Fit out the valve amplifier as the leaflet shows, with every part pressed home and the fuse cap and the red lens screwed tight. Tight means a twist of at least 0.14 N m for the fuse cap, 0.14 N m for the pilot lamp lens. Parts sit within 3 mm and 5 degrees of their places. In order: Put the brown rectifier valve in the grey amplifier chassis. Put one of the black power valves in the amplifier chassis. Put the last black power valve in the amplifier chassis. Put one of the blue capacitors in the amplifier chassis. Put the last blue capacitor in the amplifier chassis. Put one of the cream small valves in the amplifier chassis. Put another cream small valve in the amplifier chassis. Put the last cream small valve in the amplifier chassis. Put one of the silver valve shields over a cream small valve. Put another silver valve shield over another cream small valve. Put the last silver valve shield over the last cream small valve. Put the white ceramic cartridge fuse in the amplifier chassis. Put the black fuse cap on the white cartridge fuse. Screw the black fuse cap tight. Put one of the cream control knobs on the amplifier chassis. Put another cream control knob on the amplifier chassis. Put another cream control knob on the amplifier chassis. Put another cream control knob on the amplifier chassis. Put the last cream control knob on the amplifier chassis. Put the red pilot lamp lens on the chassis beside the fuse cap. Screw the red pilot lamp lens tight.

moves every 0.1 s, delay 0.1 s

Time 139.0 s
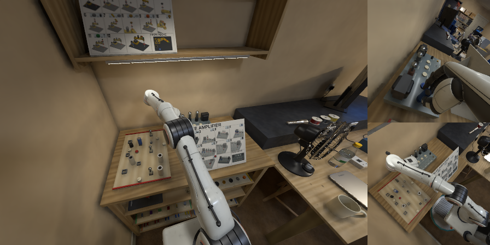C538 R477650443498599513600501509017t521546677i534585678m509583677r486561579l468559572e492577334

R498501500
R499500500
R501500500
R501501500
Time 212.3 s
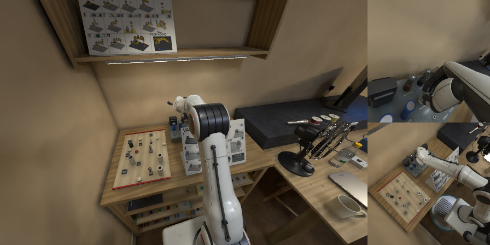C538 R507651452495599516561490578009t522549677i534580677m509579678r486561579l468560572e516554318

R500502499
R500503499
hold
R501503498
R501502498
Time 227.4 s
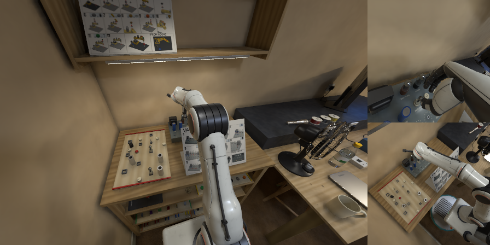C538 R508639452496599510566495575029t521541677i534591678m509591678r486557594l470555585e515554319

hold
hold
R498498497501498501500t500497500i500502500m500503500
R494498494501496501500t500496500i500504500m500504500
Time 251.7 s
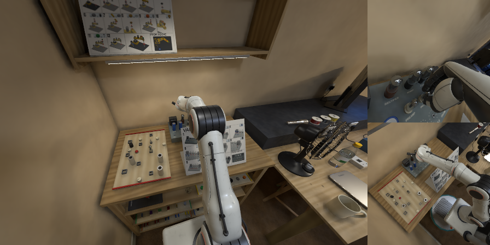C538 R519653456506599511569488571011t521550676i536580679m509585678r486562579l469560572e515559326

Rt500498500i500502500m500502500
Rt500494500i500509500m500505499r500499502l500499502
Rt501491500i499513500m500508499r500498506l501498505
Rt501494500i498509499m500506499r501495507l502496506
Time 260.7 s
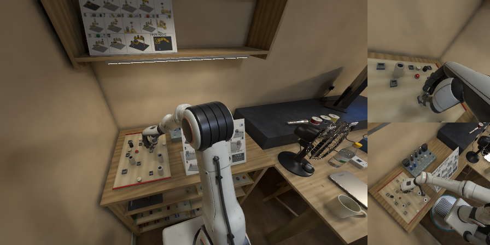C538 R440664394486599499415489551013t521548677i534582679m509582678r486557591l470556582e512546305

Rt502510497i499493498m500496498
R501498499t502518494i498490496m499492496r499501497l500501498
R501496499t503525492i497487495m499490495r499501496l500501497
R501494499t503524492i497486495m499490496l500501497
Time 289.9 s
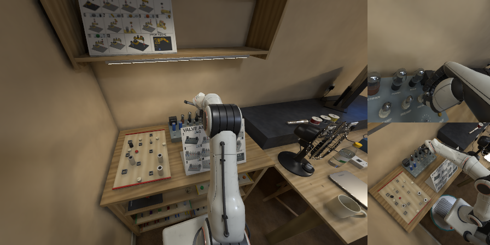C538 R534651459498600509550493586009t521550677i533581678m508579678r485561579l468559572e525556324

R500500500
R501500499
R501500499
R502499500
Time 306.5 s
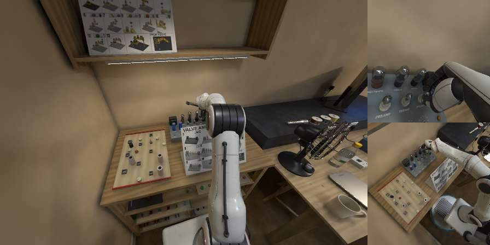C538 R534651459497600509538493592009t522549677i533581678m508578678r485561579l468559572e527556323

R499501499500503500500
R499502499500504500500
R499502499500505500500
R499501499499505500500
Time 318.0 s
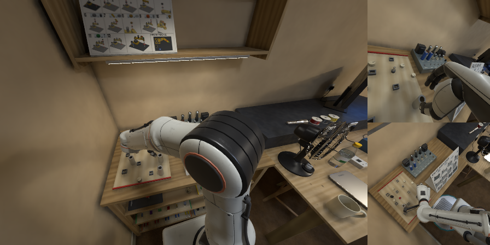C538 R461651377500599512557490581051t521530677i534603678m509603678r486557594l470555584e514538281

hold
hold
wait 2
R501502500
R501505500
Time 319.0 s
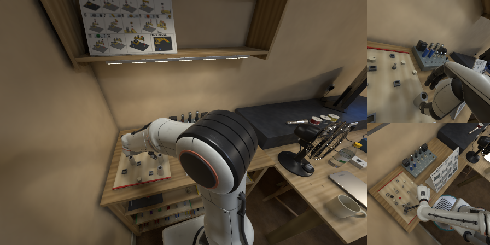C538 R461657376500599510557492582051t521530677i534603678m509603678r486557594l470555584e512539283

R501511499
R501507499
hold
hold
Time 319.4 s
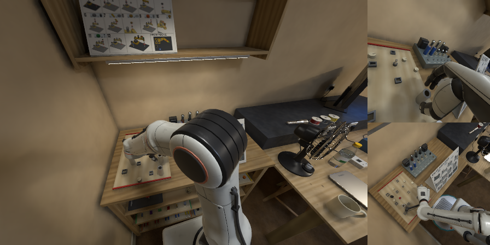C538 R460662374500599510557492582051t521530677i534603678m509603678r486557594l470555584e508539283

R501499500
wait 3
Rt500504500i500497500m500497500
Rt500506500i500495500m500495500
Rm500495500
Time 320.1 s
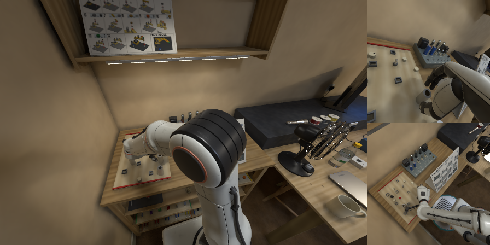C538 R461663376500599511557492582050t521531677i534602678m509603678r486557594l470555584e509540285

Rt500505500i500495500m500495500
Rt500504500i500495500m500495500
Rt500504500i500495500m500495500
Rt500504500i500495500m500495500
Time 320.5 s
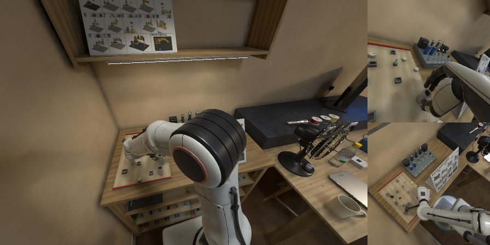C538 R461663376500599511557492582035t521538677i534595678m509595678r486557594l470555584e509540285

Rt500504500i500495500m500495500
Rt500504500i500495500m500495500
Rt500499500i500499500m500495500
Rt500502500i500499500m500499500
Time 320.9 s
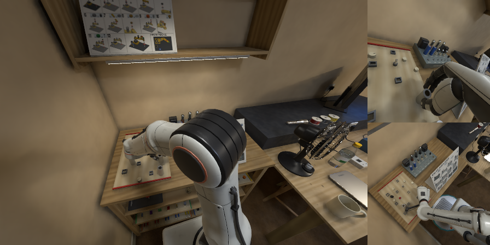C538 R461662376500599511557491582027t521541677i534590678m509589678r486557594l470555584e509540285

Rt501506498i499498499m500499499r500500497l500501498
Rm500500499r500500496l500500496
Rt500506499i500497499m500498499r500500496
Rt500504499r500500496l500501497
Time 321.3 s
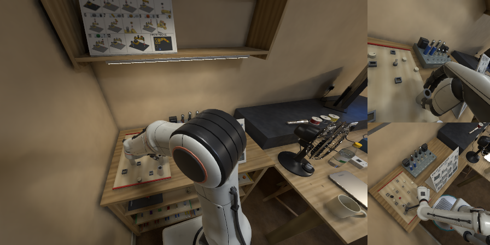C538 R461663376500599511557492582026t521542676i533590678m509590678r486557591l470556581e509540285

Rr500501497l500501498
Rr500501497l500501498
hold
hold
hold
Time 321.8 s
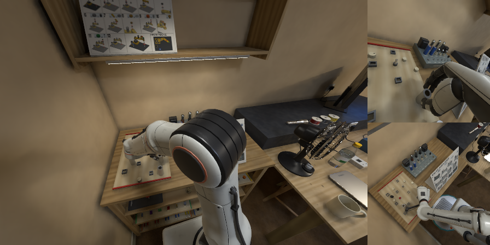C538 R461663376500599511557492582026t521542676i534590678m509589678r486558587l469557578e509540285

R502499500t500505499r500501499l501500499
hold
Ri499497499m500497499r500501499
Rl500501499
hold
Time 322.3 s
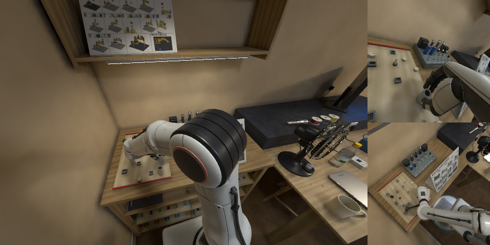C538 R461663376500599511557492582026t521542676i534589678m509589678r486559586l470557577e509540285

Rt501513497i499494499m500495498
R501498500t502523494i498489497m499490496r500500499
R501496500t504532489i498484495m499485494r499501497l500500498
R501494500t504532489i498483495r500501496l500501497
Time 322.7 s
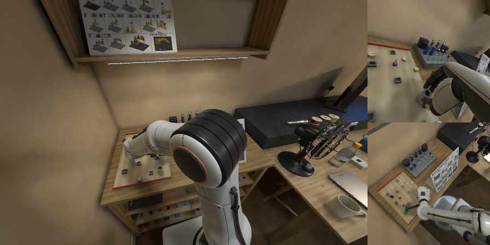C538 R461662376500599511557492582024t521543676i534589678m509588678r486559585l470558577e510540285

R501493499
R501491499r500501497l500501498
R501486502t503531489i496483494
R502480507
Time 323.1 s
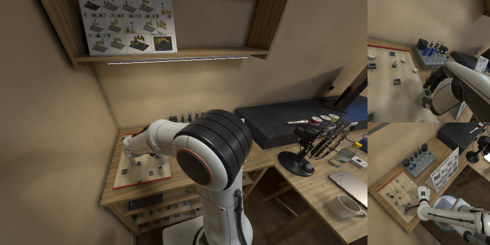C538 R461659376500599511557492582023t521544676i535589678m508587677r486560581l469559573e511539284

R503475515500501500500
R505472523
R506471528
R508471530
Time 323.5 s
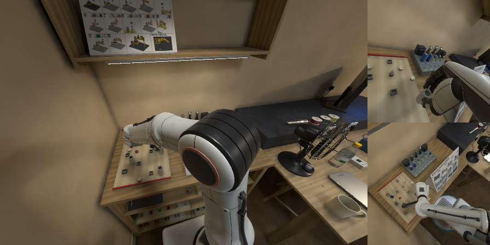C538 R462648384500599510558492581023t521544676i534589678m508587677r486560580l469559573e513538283

R509473530501500500500
R510475531
R515480531501501500500
R522486531
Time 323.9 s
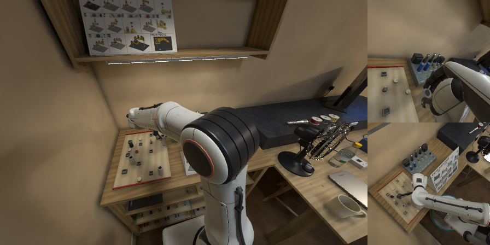C538 R464638394500599510557492581023t521544676i534589678m508587677r486560580l469559573e512539284

R527490531501501500500
R529492530501502500500
R530493529
R530493529501502499500
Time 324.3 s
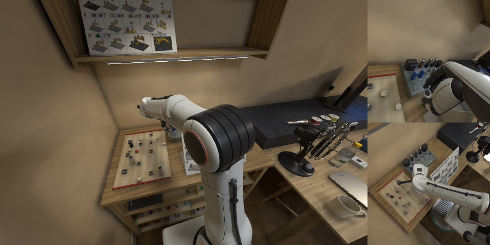C538 R476633409500600510559492580023t521544676i534589678m508587677r486560580l469559573e513540289

R530493529
R529492530501502500500
R529493530501502500500
R530493530501502500500
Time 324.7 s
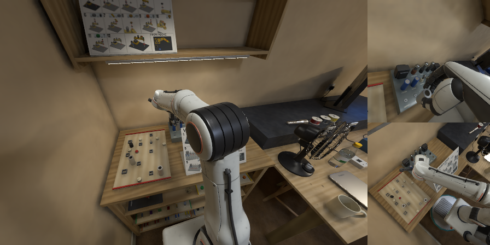C538 R489630422500600509561492579023t521544676i534589678m508587677r486560580l469559573e514541295

R529495530
R528495532501501499500
R525498532
R524501534502501500500
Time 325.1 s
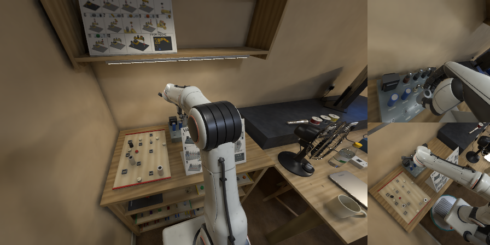C538 R501628436501600509563493578023t521544676i534589678m508587677r486560580l469559573e515545303

R518505531
R512508527
R505509520
R500508512
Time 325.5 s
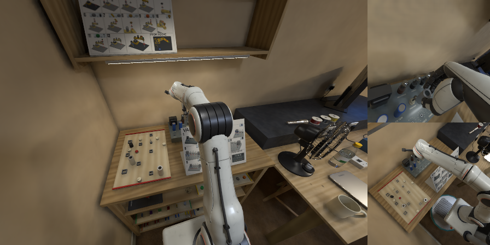C538 R508631449501600509563492577023t521544676i534589678m508587677r486560580l469559573e515551314

R498505505
hold
R500499499
hold
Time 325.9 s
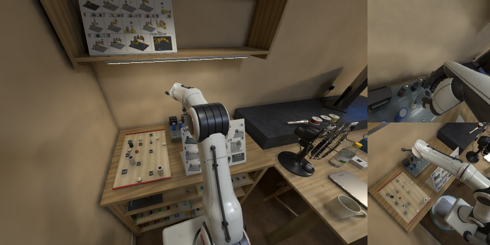C538 R507633451501599510563492577023t521544676i534589678m508587677r486560580l469559573e515553317

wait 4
R500499498
hold
R500498499
hold
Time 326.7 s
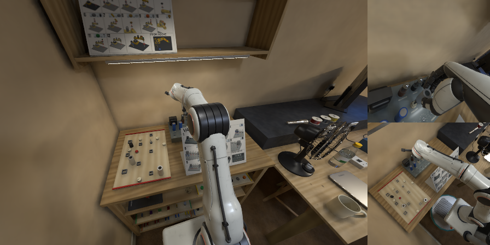C538 R507633451501599511563491577023t521544676i534589678m508587677r486560580l469559573e515553317

hold
R501500499
R501502499499500501500
R501504499498500502500
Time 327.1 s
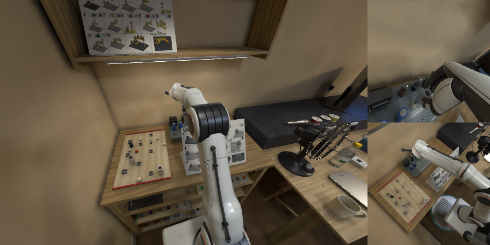C538 R507633451501599510563492577023t521544676i534589678m508587677r486560580l469559573e515553317

R501504500499500502500
R501504499500500502500
R501504499
R501504499
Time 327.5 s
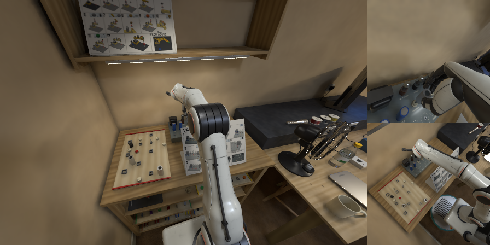C538 R507636451498600509563495577023t521544676i534589678m508587677r486560580l469559573e515553318

R500505500
R500505499
R501505499
R501504499
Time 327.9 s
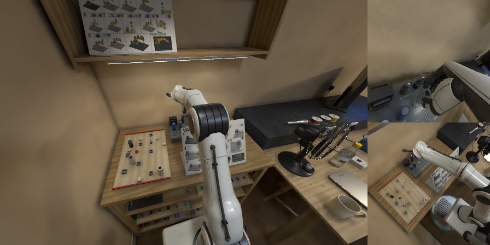C538 R507638451498600509563495577023t521544676i534589678m508587677r486560580l469559573e515554318

R501504499
R500505499
R500505499
R500505499
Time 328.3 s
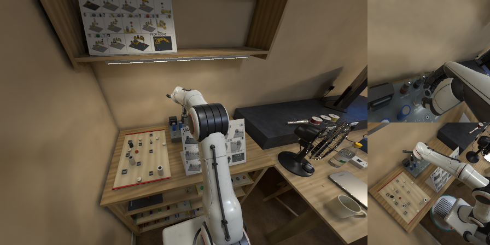C538 R507640452498600509563495577023t521544676i534589678m508587677r486560580l469559573e515554319

R501504499
R501504499
R501504499
R500505499
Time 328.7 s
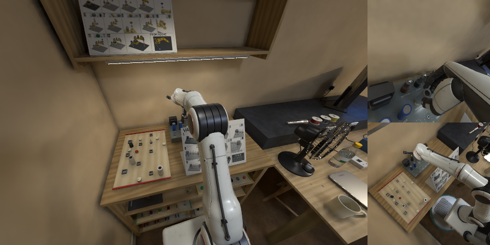C538 R507643451498600509563495577023t521544676i534589678m508587677r486560580l469559573e515554319

R500505499
R501504499
R501504499
R501504499
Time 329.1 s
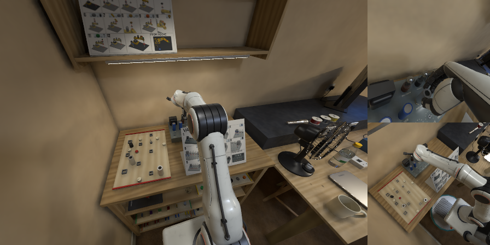C538 R507645451498600509563494577023t521544676i534589678m508587677r486560580l469559573e515555320

R500505499
R500504499
R500502499
hold
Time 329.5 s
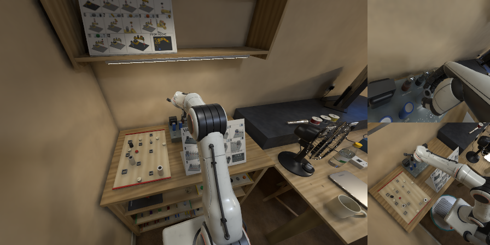C538 R507647451498600509563495577023t521544676i534589678m508587677r486560580l469559573e515555320

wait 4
R501500499
R500501499
R500502499
R500501499
R501501499
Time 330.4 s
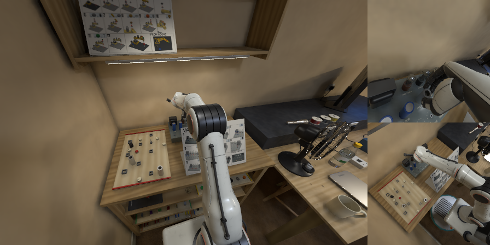C538 R507648451498600509563495577023t521544676i534589678m508587677r486560580l469559573e515556320

hold
R501501499
R500501499t502531489i497482494m500488495r499501499l501500499
R500501499
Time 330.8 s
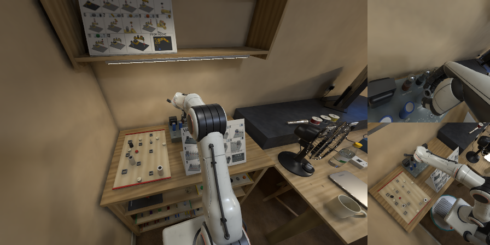C538 R507649451498600509563494577023t521544676i534589678m508587677r486560580l469559573e515556321

R500501498
R501501498
hold
R501501499499500500500
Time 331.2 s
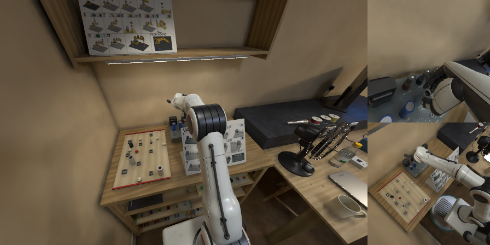C538 R507650451498600509563494577023t520544676i534588678m509587677r485561580l469559572e515556321

R500502499
hold
R500500499
R500500499
